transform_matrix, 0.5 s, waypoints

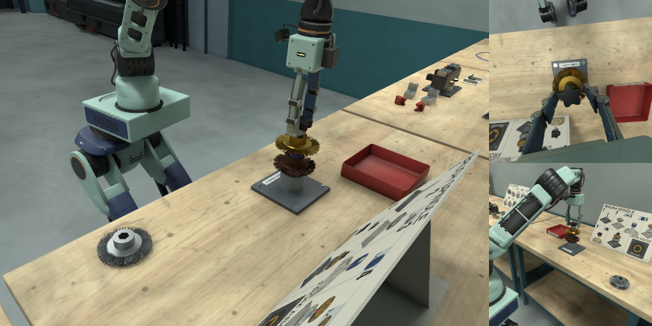R 608 -53 184, 0 -1 -100, -1 100 -1, 63. Base. Camera 884 -724 497, -45 73 -51, 83 55 6
matrix: -1.000 -0.009 0.001 0.608 -0.009 1.000 -0.006 -0.053 0.000 -0.006 -1.000 0.184; gripper: 0.063
base: 0.000 0.000 0.000

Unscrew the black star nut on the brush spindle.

matrix: -0.503 0.864 0.001 0.607 0.864 0.503 0.002 -0.053 0.001 0.002 -1.000 0.184
